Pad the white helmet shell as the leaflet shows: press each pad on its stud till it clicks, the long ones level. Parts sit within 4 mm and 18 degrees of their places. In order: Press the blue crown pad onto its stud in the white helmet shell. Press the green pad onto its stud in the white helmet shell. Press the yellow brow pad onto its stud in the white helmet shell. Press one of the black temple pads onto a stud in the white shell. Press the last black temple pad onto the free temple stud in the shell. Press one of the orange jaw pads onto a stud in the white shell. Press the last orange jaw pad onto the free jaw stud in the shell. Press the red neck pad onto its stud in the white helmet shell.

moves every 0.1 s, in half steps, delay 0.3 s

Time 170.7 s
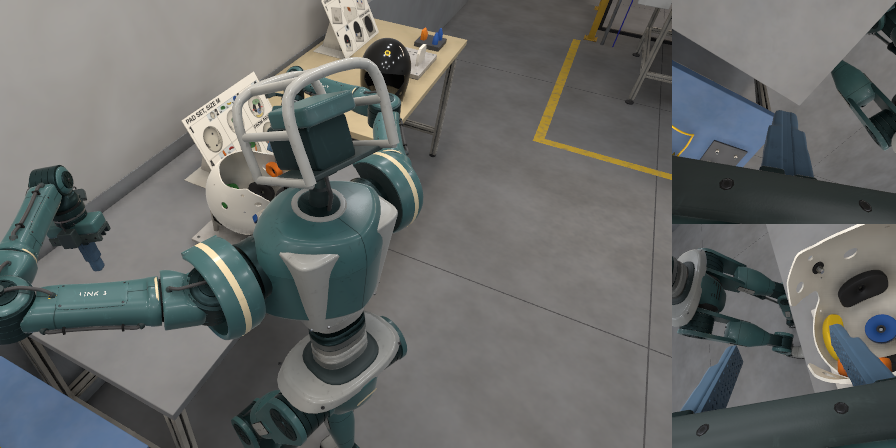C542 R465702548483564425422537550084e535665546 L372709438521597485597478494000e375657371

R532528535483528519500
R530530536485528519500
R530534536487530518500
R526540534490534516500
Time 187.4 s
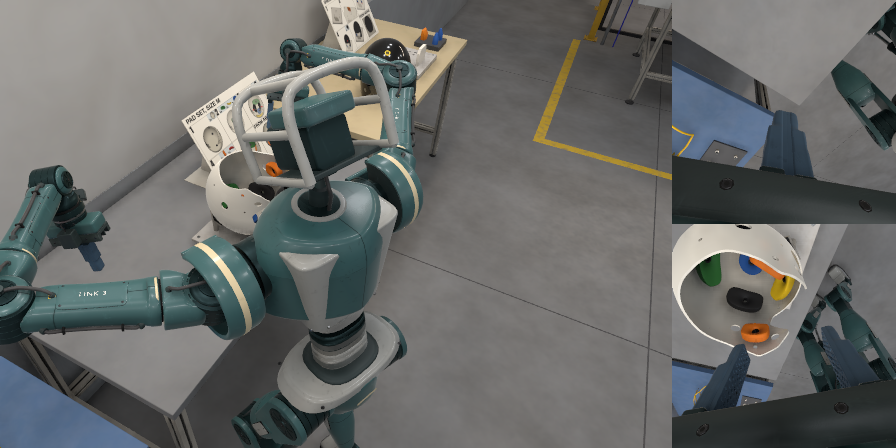C542 R466692564482595473598518500070e544641540 L372709438521597485597478494000e375657371

R583466548524484512500
R582466546524484512500
R573472539522486511500
R558478531518488509500
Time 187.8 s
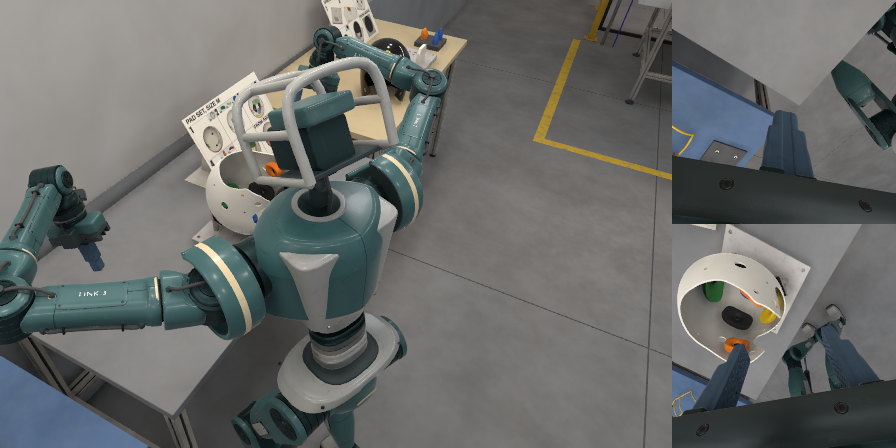C542 R483684574475596489595526516070e561644537 L372709438521597485597478494000e375657371

R531488519
R511496508
hold
hold
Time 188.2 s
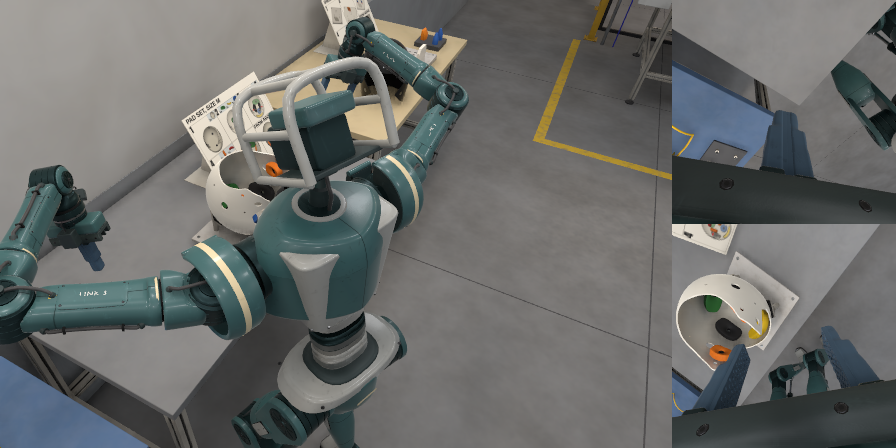C542 R498677582467594501590531530070e573651533 L372709438521597485597478494000e375657371

hold
hold
hold
B499499501
B499497503
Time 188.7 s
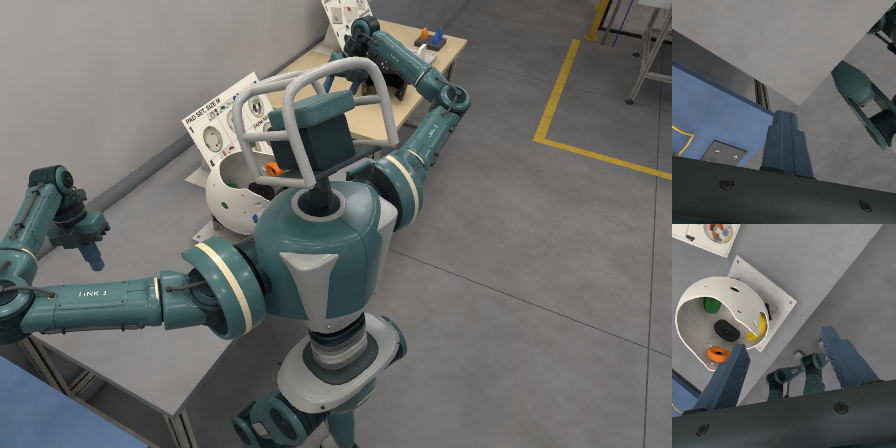C542 R499676583467594502590531531070e574651532 L372709438521597485597478494000e375657371

B498495504
B497494505
B496492507
B496491508
B496489510
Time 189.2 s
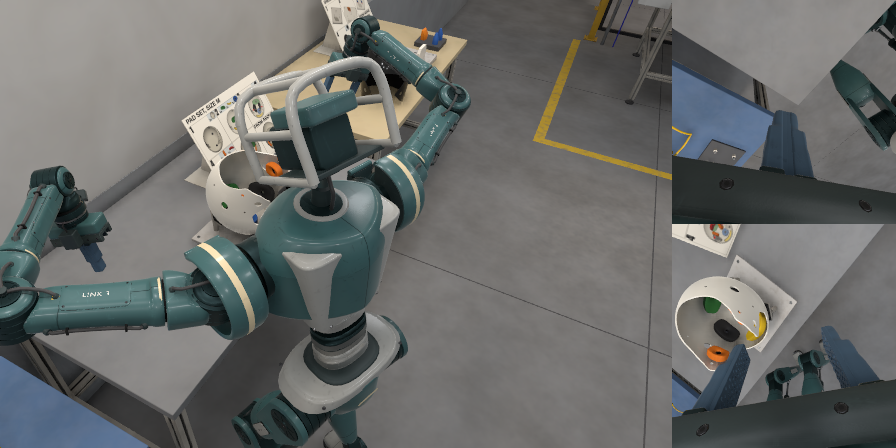C542 R499676583467594502590531532070e574651533 L373709437521597485597478494000e376657370

B495488511
B494487512
B493485513
B492483515
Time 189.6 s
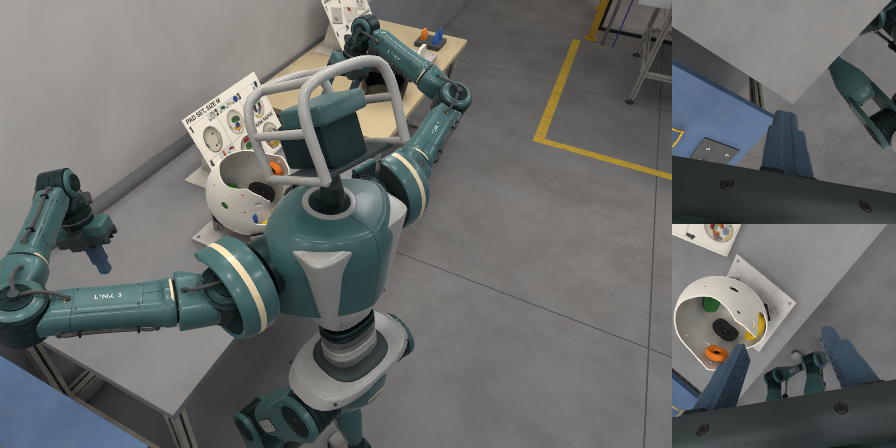C542 R499676585467594501589531534070e575651536 L377709435521597486598478497000e381657369

B492482516
B492481517
B491479518
B490478520
